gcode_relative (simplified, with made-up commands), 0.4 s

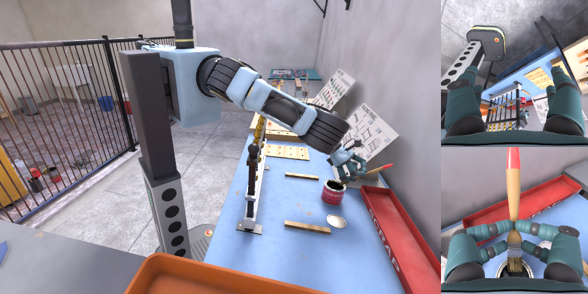R 493 -455 145, 21 -79 -58, -97 -25 -1, 1, tips 19 -9 108, 19 8 108, -19 17 108, -19 -17 108. L 341 439 304, 1 -38 -93, 100 3 0, 112, tips 18 66 131, 19 -66 131, -19 -66 131, -19 66 131. Base. Camera -243 -734 618, 44 77 -47, 86 -51 -3

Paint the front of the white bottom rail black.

T1 G91 G1 X-0.3 Y4.8 Z-7.8 A-1.9 B0.0 C0.0 S0.0
